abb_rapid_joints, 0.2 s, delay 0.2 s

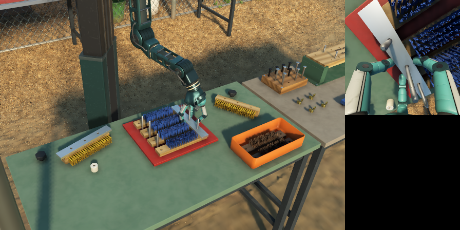R joints 36 -4 90 8 -50 160, 353 -195 42, -7 -5 -100, -94 34 5, 44, tips 0 -29 151, 31 18 153, -24 14 151. Torso joints 835. Base. Camera 427 -1479 1044, -10 79 -61, 99 15 4
MoveAbsJ [35.7,-3.5,90.0,8.4,-49.6,159.6], vmax, fine, tool0;
g_MoveTo 44.2;
Set_thumb [0.0,-28.6,150.6];
Set_index [30.7,17.7,152.5];
Set_middle [-23.5,13.6,150.6];
Set_torso [834.6];
Set_base [0.0,0.0,0.0];

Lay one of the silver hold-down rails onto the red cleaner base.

MoveAbsJ [35.7,-3.7,90.3,8.3,-50.0,159.5], vmax, fine, tool0;
g_MoveTo 66.2;
Set_thumb [0.0,-41.0,152.4];
Set_index [35.4,20.8,152.6];
Set_middle [-35.9,20.5,152.5];
